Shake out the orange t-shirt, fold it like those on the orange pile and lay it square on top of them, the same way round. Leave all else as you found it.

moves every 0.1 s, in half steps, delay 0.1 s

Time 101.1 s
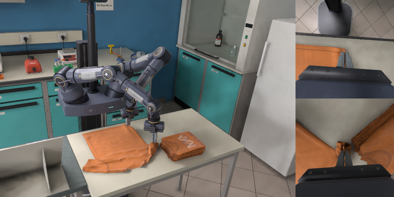C525 R520712556508600496597491479003e452625594 L477718609493598520589497546003e525603628

R490438482498472501500 L491480497504500492500
R488452483498472501500 L489484497504498492500
R486462482498472501500e492482494 L489486497504500494500
R479472481498470501500 L487488498504500492500
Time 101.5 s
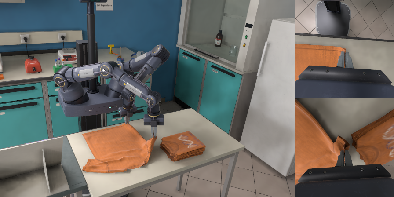C525 R518701552508600497600492500003e449618592 L476714608497598522588492547003e522600626

R477476480497470499500 L484490497506500492500
R471480476497470499500 L483492493505500490500
R466480473497470499500 L484492490505500490500e481506475
R461482471498470501500 L482492489503500491500e482506476
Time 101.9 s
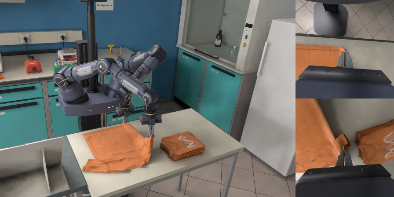C525 R514696547509600497597492521003e446613590 L473713607503597525588485546003e518599622

R461484471498470501500 L480492492504500492500
R461488471497470499500 L480492492506500492500
R459492471497470499500 L480494492505500490500
R460496475497470499500 L481498494505500490500
